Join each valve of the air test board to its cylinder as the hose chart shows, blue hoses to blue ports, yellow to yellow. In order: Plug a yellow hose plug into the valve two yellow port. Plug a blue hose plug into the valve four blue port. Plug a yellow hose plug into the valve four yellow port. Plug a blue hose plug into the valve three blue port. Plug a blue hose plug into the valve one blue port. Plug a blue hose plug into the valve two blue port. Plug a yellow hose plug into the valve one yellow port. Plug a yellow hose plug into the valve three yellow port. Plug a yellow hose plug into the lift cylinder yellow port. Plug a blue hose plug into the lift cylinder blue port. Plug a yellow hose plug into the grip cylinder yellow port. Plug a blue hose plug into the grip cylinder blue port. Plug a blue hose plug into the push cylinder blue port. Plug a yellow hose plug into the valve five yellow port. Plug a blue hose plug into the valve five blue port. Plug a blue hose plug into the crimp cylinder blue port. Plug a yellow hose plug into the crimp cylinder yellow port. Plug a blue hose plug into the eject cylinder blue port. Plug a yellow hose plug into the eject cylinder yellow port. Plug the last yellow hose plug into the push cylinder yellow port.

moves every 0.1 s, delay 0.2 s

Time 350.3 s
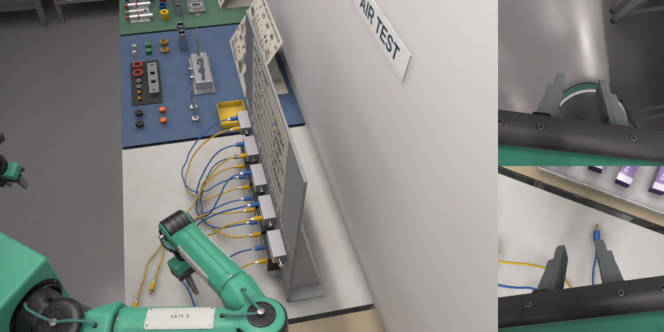C550 R469812395524593471421501439035e508737338 L315806484504596526599500486040e220744463

R494533492501507500500
R496528496
R497521498e500505509
R499515499
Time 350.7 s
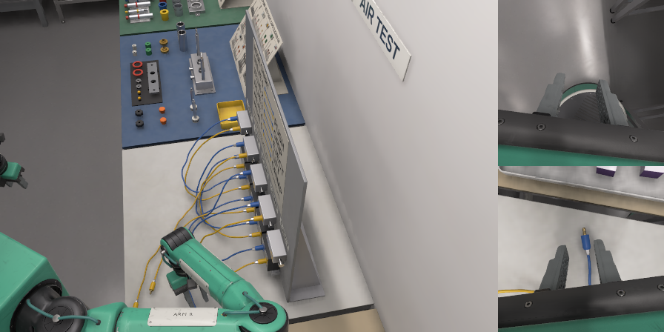C550 R466826392520593468414501448032e509743340 L315806484504596526599500486040e220744463

R499508500
hold
hold
R500499499
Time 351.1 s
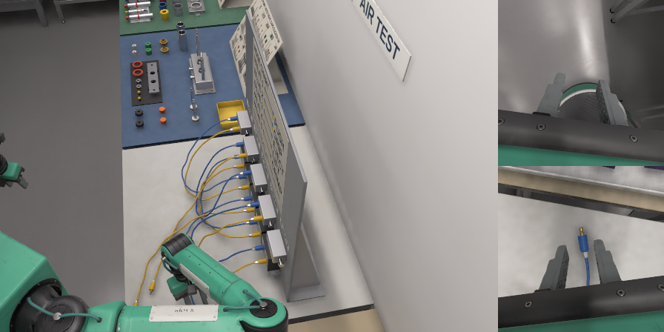C550 R466830392520593469415501448032e509744342 L315806484504596526599500486040e220744463

R500501499500500501503
R500506498
R500513497499500500493
R500518497499500500500
R500520498
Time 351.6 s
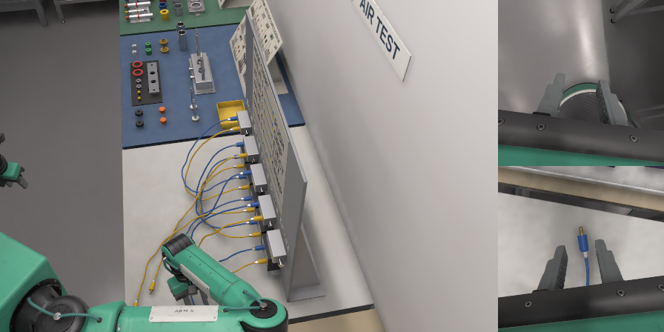C550 R466832391519593468415500448032e509745342 L315806484504596526599500486040e220744463

R500517499
R500515498
R500512499
R500509499500500500503
